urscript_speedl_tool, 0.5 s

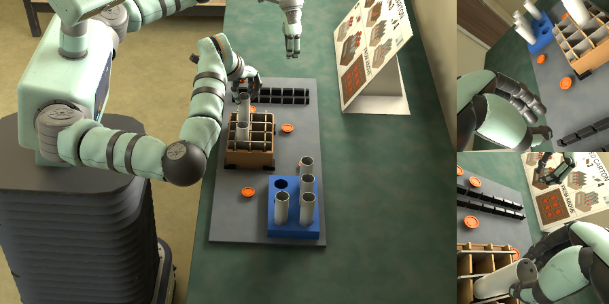R 25 962 1229, 0 100 -2, 76 1 65, 24, tips 13 20 105, 18 58 106, 3 56 106. L 153 972 1438, 0 100 0, -20 0 98, 12, tips 12 -27 104, 20 -52 105, 5 -52 105. Base. Camera 1146, -1 68 73, 100 2 0

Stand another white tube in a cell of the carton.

speedl(in_tool([0.001, -0.002, 0.072, 0.01, -0.01, 0.00]), a=5) # right
rq_move(224) # right
set_thumb([0.000, 0.000, 0.000]) # right
set_index([0.000, 0.000, 0.000]) # right
set_middle([0.000, 0.000, 0.000]) # right
speedl(in_tool([0.000, 0.000, 0.000, 0.00, 0.00, 0.00]), a=5) # left
rq_move(215) # left
set_thumb([0.000, 0.000, 0.000]) # left
set_index([0.000, 0.000, 0.000]) # left
set_middle([0.000, 0.000, 0.000]) # left
set_base([0.000, 0.000, 0.000])
